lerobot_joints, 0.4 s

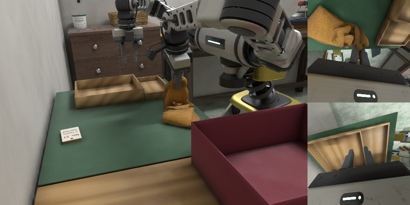R joints 140 64 -120 123 -64 93 -32, 335 -260 118, 0 0 -100, -100 7 0, 30. L joints 120 35 -100 130 122 -63 81, 259 29 87, -13 -31 -94, -10 -94 32, 7. Torso joints 224. Base. Camera 586 796 350, -29 -89 -36, -94 33 -5
{"right_j1.pos": 140.0, "right_j2.pos": 64.1, "right_j3.pos": -119.8, "right_j4.pos": 123.1, "right_j5.pos": -64.3, "right_j6.pos": 92.8, "right_j7.pos": -32.2, "right_grip.pos": 28, "left_j1.pos": 120.1, "left_j2.pos": 35.4, "left_j3.pos": -100.0, "left_j4.pos": 130.5, "left_j5.pos": 121.7, "left_j6.pos": -62.8, "left_j7.pos": 81.4, "left_grip.pos": 6, "t1.pos": 223.9, "forward.pos": 0.0, "left.pos": 0.0, "turn_left.pos": 0.0}

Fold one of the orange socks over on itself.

{"right_j1.pos": 139.9, "right_j2.pos": 64.1, "right_j3.pos": -119.8, "right_j4.pos": 123.2, "right_j5.pos": -64.5, "right_j6.pos": 92.6, "right_j7.pos": -32.1, "right_grip.pos": 28, "left_j1.pos": 108.6, "left_j2.pos": 64.4, "left_j3.pos": -100.0, "left_j4.pos": 136.0, "left_j5.pos": 123.9, "left_j6.pos": -60.7, "left_j7.pos": 56.5, "left_grip.pos": 7, "t1.pos": 225.0, "forward.pos": 0.0, "left.pos": 0.0, "turn_left.pos": 0.0}
